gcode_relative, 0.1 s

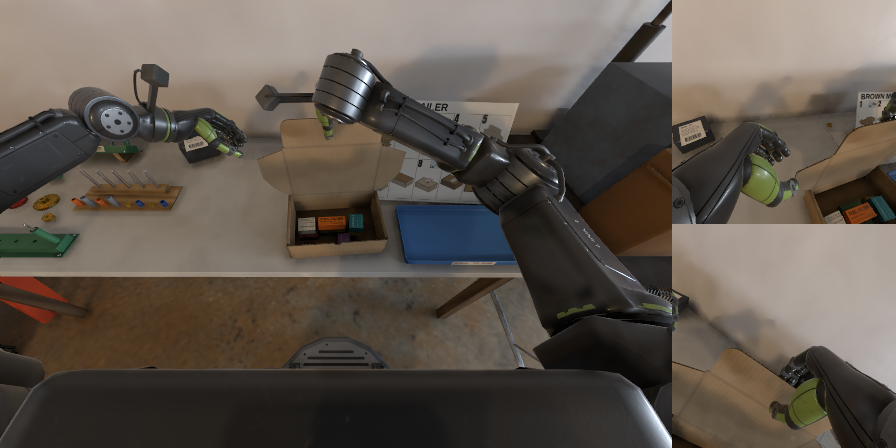R 562 22 1013, 34 3 -94, 94 7 34, 27, tips 15 24 125, 21 65 126, 4 67 125, -13 68 122, -28 68 109. L 548 229 969, 5 -64 -77, -100 -8 0, 33, tips 15 -23 124, 21 -70 126, 4 -70 125, -12 -70 122, -28 -72 109. Base. Head 0 55. Camera 95 2 1302, 57 0 -82, 0 -100 0

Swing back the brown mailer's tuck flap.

T1 G91 G1 X0.0 Y0.0 Z0.0 A0.0 B0.0 C0.0 S17.0
T1 M100 (thumb) 0.0 1.5 0.0
T1 M100 (index) 0.0 -2.2 0.0
T1 M100 (middle) 0.0 -1.6 0.0
T1 M100 (ring) 0.0 -1.6 0.0
T1 M100 (little) 0.0 -1.5 0.0
